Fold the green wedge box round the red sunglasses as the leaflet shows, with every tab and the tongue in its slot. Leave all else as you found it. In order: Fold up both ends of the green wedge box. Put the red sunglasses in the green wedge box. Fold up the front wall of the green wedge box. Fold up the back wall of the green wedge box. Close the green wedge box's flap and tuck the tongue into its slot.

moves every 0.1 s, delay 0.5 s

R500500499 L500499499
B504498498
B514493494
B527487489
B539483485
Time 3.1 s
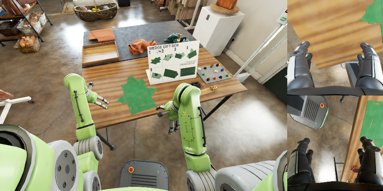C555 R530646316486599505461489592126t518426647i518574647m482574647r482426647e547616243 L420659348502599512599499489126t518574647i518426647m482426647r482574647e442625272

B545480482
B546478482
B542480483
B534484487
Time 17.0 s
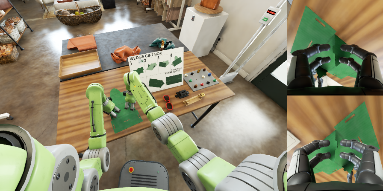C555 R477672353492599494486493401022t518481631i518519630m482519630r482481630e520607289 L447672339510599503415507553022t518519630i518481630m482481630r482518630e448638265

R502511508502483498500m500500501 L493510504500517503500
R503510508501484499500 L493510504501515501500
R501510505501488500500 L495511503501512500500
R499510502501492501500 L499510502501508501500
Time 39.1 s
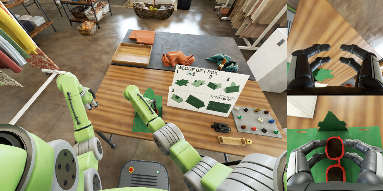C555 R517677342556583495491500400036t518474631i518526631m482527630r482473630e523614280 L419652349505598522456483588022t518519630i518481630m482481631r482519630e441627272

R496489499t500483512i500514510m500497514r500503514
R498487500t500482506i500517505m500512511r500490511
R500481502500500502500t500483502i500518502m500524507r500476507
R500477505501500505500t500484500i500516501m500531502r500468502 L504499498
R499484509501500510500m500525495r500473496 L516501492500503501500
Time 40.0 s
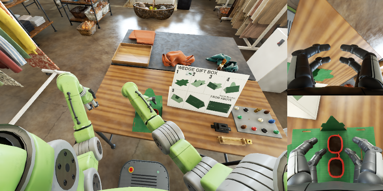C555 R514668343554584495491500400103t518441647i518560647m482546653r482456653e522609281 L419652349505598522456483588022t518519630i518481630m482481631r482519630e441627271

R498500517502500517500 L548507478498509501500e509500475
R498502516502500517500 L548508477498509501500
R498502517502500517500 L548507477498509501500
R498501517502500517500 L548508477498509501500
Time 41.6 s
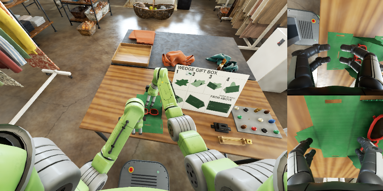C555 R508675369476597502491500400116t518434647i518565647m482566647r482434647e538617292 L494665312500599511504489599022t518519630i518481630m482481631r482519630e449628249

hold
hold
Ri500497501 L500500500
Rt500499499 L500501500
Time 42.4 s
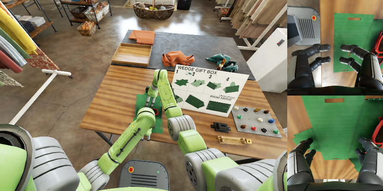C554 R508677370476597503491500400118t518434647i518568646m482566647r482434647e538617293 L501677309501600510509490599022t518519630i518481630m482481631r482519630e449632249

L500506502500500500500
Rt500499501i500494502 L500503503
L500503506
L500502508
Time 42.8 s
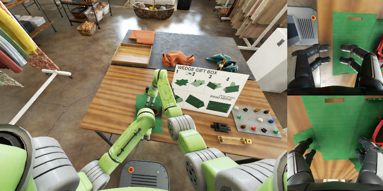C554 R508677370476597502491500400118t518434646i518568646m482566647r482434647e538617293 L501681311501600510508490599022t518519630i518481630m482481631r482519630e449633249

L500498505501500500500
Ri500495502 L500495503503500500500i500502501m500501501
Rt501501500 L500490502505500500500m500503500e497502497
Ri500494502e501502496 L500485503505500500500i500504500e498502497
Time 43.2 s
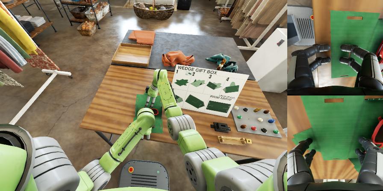C554 R508677370476597502491500400118t518433647i518567646m482566647r482434647e538617294 L501682313501600509508490599022t518519630i518481629m482481630r482519630e450633251

L500482505504500499500m500505499
L501479507503500499500i500505498
Rt500501500 L501477510503499500500i500506498m500506498
Ri500494502 L501477513504499500500i500507497m500507497
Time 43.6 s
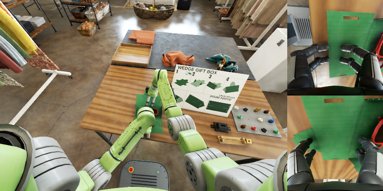C554 R508676370476597502491500400118t518434647i518567646m482566647r482434647e538617293 L501680313501599513509487599025t518519630i518478632m482478632r482519630e450633250

L501478516505500500500
Rt500502501 L502480519506500500500i500507497m500507497
Rt500503501 L502483521507500500500i500506499
L502485523509500499500m500504500
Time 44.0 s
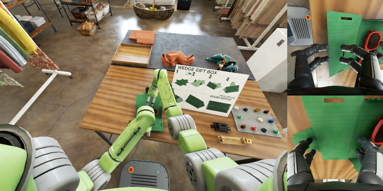C554 R509677370476597502491500400118t519433646i518566647m482566647r482434647e538616294 L502671316502598518508482598025t518519630i518478632m482478632r482519630e450632251

L502488523510500499500i500501501
Rt499503501 L502491523511500500500i500499502m500500502
L501498522512500499500i500497502m500498502
L501504520512500499500i500497502m500497502
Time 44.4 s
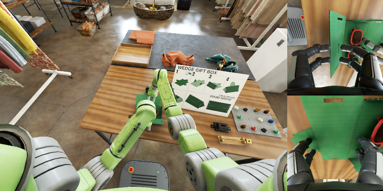C554 R509677370476597502491500400118t519433646i518566647m482566647r482434647e538616294 L502662323502597526508474596019t518519630i518484628m482484628r482519630e453631254

Rt500503501 L501507519511500500500i500495503m500495503
Ri500493501 L501506520509500500500m500495503
L501505517506500499500i500498500m500496502
L501505514504500499500
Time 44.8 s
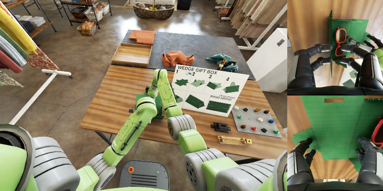C554 R508677370476597502491500400118t518433647i518567647m482566647r482434647e538616293 L503658333504591541508459591017t518519630i518487628m482487628r482519630e454633255

Ri500492502 L501505511
L501503509m500499500
Rt500504501 L501503507
Rt500504500 L500502505m500500499
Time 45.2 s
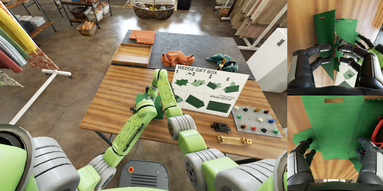C554 R508677370476597502491500400118t518434647i518567646m482566647r482434647e538616293 L504661341504586551507449585021t518519630i518482631m482481631r482519630e454635255

Ri500491503 L500501504
L500501503m500501499
hold
Ri500491503 Lm500502499
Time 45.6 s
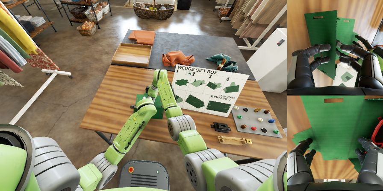C554 R508677370476597502491500400118t518433647i518567646m482566647r482434647e538616293 L504662346505585553507447585022t518519630i518481630m482480632r482519630e455635257

Li500500501m500503499
hold
R500507497t500505501i500492502m500497500r500502500 Lm500503500
R500501497t500509501i500490501m500492500r500507500 L500497498m500503500
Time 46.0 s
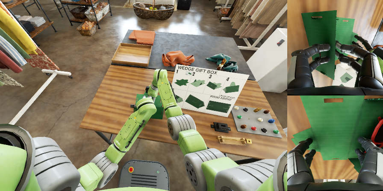C554 R508677370476597502491500400117t518434646i518567646m482566647r482434647e538616293 L504663347505585553507447585023t518519630i518481630m482479631r482519630e456635258

R502492497t500513501i500487500m500488500r500511500 L499494496
R509480497i500488500m500488500r500511500 L493490496498500500500m500501500
R516468495t500506500i500490500m500489500r500511500 L486486499496500501500m500499500
R519460491502504501500t500503500i500495500m500495500r500504500 L479487504493500501500
R519456487503508503500t500504500i500496500m500496500r500504500 L474490508491500501500
R515461480505514505500t500501500i500490500m500490500r500510500 L471494513489500501500
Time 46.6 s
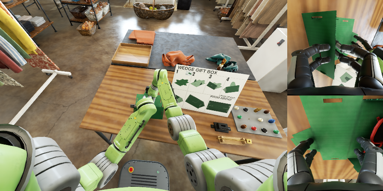C555 R509676369476597502491500400100t518442647i518558647m482559647r482441647e538616292 L504662346505585553507447585023t518519630i518481631m482482630r482519630e455635256

R509468474507520506500t500517499i500468495m500467495r500533495 L472497518488500501500
R503481468508523507500t500501500i500501500m500501500r500500499 L478500523488500501500
R498492465508523508500t500499499r500491500 L485501528488499501500
R495498464508523509500t500493500 L493502531488499501500
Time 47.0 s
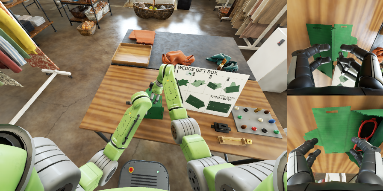C555 R515662367474597506487503401086t518448647i518550647m482550647r482449647e541615289 L497657347504589546508454588023t518519630i518481631m482481630r482519630e456634258

R494501464508524509500 L500502533489500502500
R494502464508524508500 L504503534489500501500
R493502465509524508500 L505503533490500501500
R491504467509524509500 L505505532490500501500
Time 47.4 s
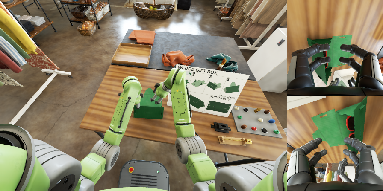C555 R518650356470592526458512410064t518456647i518536646m482535646r482464646e544622272 L486657355503596529508471595023t518519630i518481631m482481630r482519630e458629269

R488508470509524509500 L506509530491500501500
R484514476509524508500 L507515523494500500500
R481519481509524508500 L507522515496500500500
R477523486510523509500 L507524508498500500500
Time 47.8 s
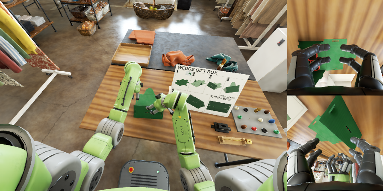C555 R515650339474582551424515437081t518452647i518548647m482548647r482453647e548632240 L487659372501600509509491599023t518519630i518481631m482481630r482519630e464616295

R474527491510523509500 L506523504
R476528497509522508500 L505521502501500500500
R480526503508519507500 L504517501
R489519508505512505500 L503513500500500500500
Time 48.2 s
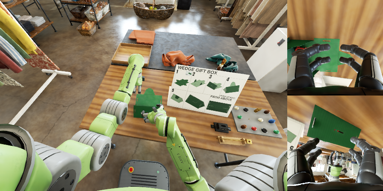C555 R509655329487571569405512471081t518452647i518548647m482548647r482452647e557634225 L489665382500600496509504600023t518519630i518481631m482481630r482519630e467607310

R497512510502506503500 L502510500
R501506507 L502505499
L501501499
R500500499500500500500
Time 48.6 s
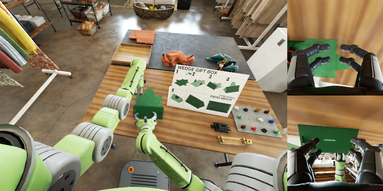C555 R500666328502561579400504500081t518452647i518548647m482548647r482452647e559637230 L491673383499600495509505599023t518519630i518481631m482481630r482519630e468606313

hold
hold
hold
hold
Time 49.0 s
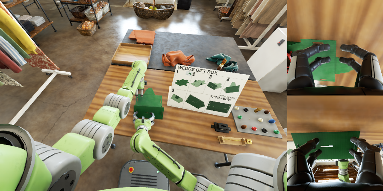C555 R499670332507559581400500509081t518452647i518548647m482548647r482452647e555639234 L492677384499600494509506599023t518519630i518481631m482481630r482519630e469606314

hold
L499499498
hold
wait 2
R501500502 L501506497
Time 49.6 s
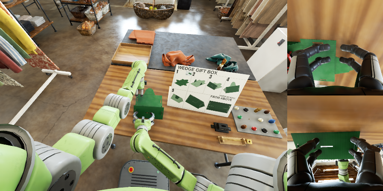C555 R499670332507559581400500509081t518452647i518548647m482548647r482452647e555639234 L492677384499600495509505599023t518519630i518481631m482481630r482519630e469606314

R502501505 L502512495
R501502504 L501512495
R500502502 L500509496
L500506496
R500500500 L500503495
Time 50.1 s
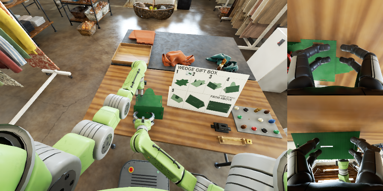C555 R499670332507559581400500509081t518452647i518548647m482548647r482452647e555639234 L492677384499600495509505599023t518519630i518481631m482481630r482519630e469606313

L499503491
L499502489
L499499492
L499495494t500497500r500498500
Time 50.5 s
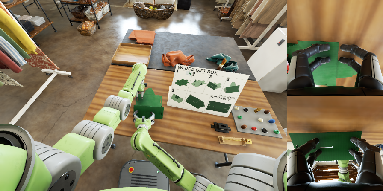C555 R499671334507559581400500509081t518452647i518548647m482548647r482452647e554639235 L492682382499600495509505599022t518519630i518481630m482481630r482519630e469608312

Rm500501500 L499491495r500496500
L499487495t500495499r500495499
L499483493t500494498r500494498
Rm500502501 L499481491e499503494
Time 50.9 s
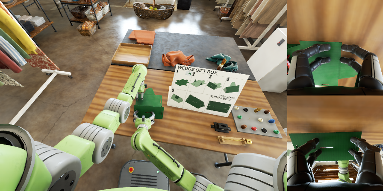C555 R499671334507559581400500509081t518452647i518548647m482547646r482452646e554639235 L492682380499600496509504600025t518522631i518481631m482481630r482522631e469611310

L499480488t500493497r500493497e499504493
L499479486e499504493
Re498501502 L499480483497501500500t500493496r500493497e499499493
L498483481495500500500
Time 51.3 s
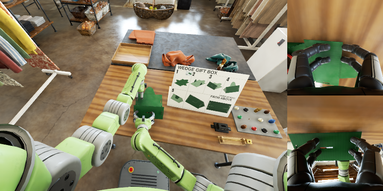C555 R499671334507558581400500509081t518452647i518548647m482547646r482452646e555639234 L492677379500600495509505600025t518522633i518481631m482481630r482522632e468611308

Rm500503501 L498485479494500501500
L498487478494500501500t500497500
L498489477494500501500t500499501r500499501
Rm500503500 L498492477r500501502
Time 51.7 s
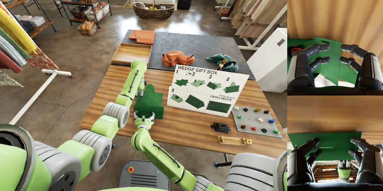C555 R499671334507558581400499509081t518452647i518548647m482547646r482452646e555639234 L492669376500600496509504600023t518520631i518481631m482481630r482520631e468612306

Re497501502 L498498478497500500500t500502502e497497485
Rr500500501e498502502 L498504479t500503502r500503503e496498484
Re498502501 L498506478t500504503r500504504e496499482
Re498502501 L498506476t500505504r500505504e495500480
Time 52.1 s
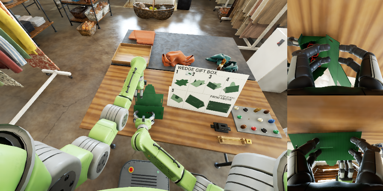C554 R499671334506558581400499509081t518452647i518548647m482548647r482452646e555640235 L491661369499600490509510599018t518515628i518481631m482481630r482515628e467610303

Re499502501 L498508476t500506505r500506505e495500480
Rm500500499e501495499 L498509478t500507505r500507505
L498510482t500508506r500508506
L498510485t500509506r500509506
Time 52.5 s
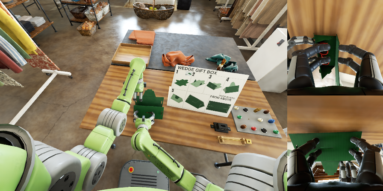C554 R500672334507559581400500509081t518452647i518548647m482549647r482452647e554641235 L490658359499599488508512599017t518514627i518481631m482481630r482514628e465609294

Rm500499500r500500499 L499506489t500500499r500504502
L500503490
L500503491t500497498r500499499
Rm500499501 L499502492t500498499r500498498
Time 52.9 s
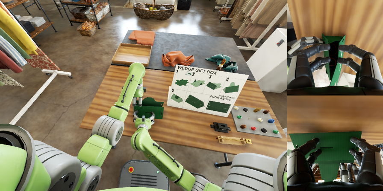C554 R500672335507559581400500509081t518452647i518548647m482549646r482452647e554640236 L490659350499599488508513599021t518518631i518481631m482481630r482515628e463610286

L499501495t500498499r500497498
Rm500498501 Lr500497498
Lt500497499r500496498
Lr500496498
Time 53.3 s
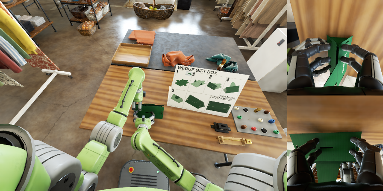C555 R500672334507559581400500509081t518452647i518548647m482549646r482452647e554640235 L489662345499599486508514599024t518521631i518481631m482481630r482522633e462611282

R502499499500500499500t500502500i500498500m500496500r500503500 L500501498t500501499i500496500m500496500r500500498
R510496489500498495500t500508495i500492495m500491495r500509494 L500500499t500508501i500491500m500491500r500506498
R517493478501495490500t500512490i500489490m500488490r500512488 L500498501t500513501i500489500m500489500r500512499
R518488476501491484500t500510489i500488485m500487485r500513485 Lt500510501r500510500
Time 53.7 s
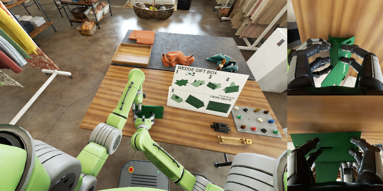C555 R499672334507559581400500509081t518452647i518548647m482549646r482452646e555640235 L489662344499599487508514599023t518520631i518481631m482481630r482521632e462612281

R516485479501489480500t500511489i500489489m500489489r500511490 L500498500501500500500t500504500r500505501
R512483485501488478500t500509493i500489493m500490494r500511495 L501499504504499498500
R508484490501487478500i500489498m500490498r500510499 L502500507507499495500t500499499
R505484493501487478500t500503498i500490499m500489499r500512499 L503504505508499494500
